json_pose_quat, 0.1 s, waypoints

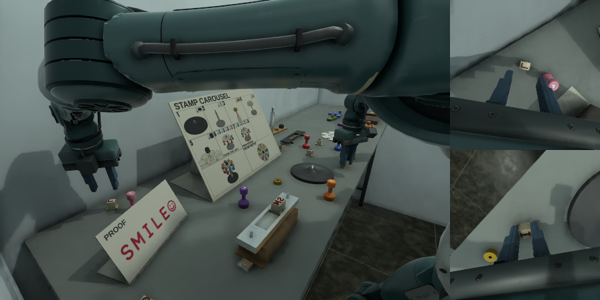R 337 -285 25, 0 0 -100, 30 96 0, 19. L 599 439 86, 23 -13 -97, -47 -88 0, 40. Base. Camera 14 505 374, 74 -57 -37, -62 -79 -2
{"right": {"position": [0.337, -0.285, 0.025], "rotation": [0.000, -0.150, -0.989, 0.000], "gripper": 0.019}, "left": {"position": [0.599, 0.439, 0.086], "rotation": [0.034, 0.961, -0.243, 0.126], "gripper": 0.040}, "base": [0.000, 0.000, 0.000]}

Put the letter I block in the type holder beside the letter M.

{"right": {"position": [0.336, -0.285, 0.035], "rotation": [0.000, -0.154, -0.988, -0.001], "gripper": 0.008}, "base": [-0.001, 0.000, 0.000]}
